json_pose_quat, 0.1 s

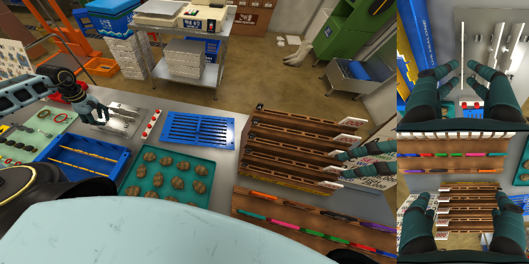R 283 -312 313, 0 0 -100, 0 100 0, 112, tips 19 -66 131, 19 66 131, -19 66 131, -19 -66 131. L 373 542 92, 0 0 -100, 100 0 0, 14, tips 19 15 131, 19 -15 131, -19 -15 131, -19 15 131. Base. Camera 125 18 570, 52 14 -84, 25 -97 0
{"right": {"position": [0.283, -0.312, 0.313], "rotation": [0.001, 0.000, -1.000, 0.001], "gripper": 0.112, "thumb": [0.019, -0.066, 0.131], "index": [0.019, 0.066, 0.131], "middle": [-0.019, 0.066, 0.131], "ring": [-0.019, -0.066, 0.131]}, "left": {"position": [0.373, 0.542, 0.092], "rotation": [0.002, 0.706, 0.708, 0.000], "gripper": 0.014, "thumb": [0.019, 0.015, 0.131], "index": [0.019, -0.015, 0.131], "middle": [-0.019, -0.015, 0.131], "ring": [-0.019, 0.015, 0.131]}, "base": [0.000, 0.000, 0.000]}

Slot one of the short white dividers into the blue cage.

{"left": {"position": [0.373, 0.542, 0.087], "rotation": [0.002, 0.706, 0.708, 0.001], "gripper": 0.015}}
